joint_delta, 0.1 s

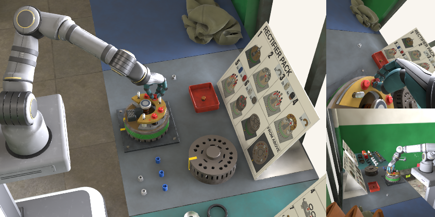R joints 105 -55 84 120 88 59 -69, 486 35 111, -3 -6 -100, 97 23 -4, 7, tips 13 29 104, 20 48 105, 6 48 105. Torso joints 496. Base. Camera 315 -1001 1279, 12 64 -76, 98 -21 -2

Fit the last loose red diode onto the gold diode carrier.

R507498513502507496494493t501517494i499494498m499492497
